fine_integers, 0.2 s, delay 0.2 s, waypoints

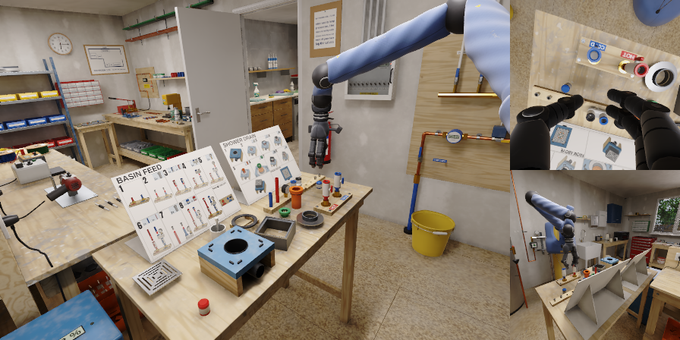R 243 -959 172, 1 -2 -100, 60 80 -1, 39, tips 0 -32 176, 15 30 178, -15 30 178. Base. Camera 640 89 560, -10 -93 -35, -99 14 -7
24291,-95854,17154,9850,29646,-284,3919,0,-3153,17620,1517,2991,17775,-1517,3041,17805,0,0,0

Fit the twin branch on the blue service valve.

26986,-97288,16008,3047,31173,-167,3967,0,-3173,17642,1517,3115,17763,-1517,3078,17806,-1,-1,-2
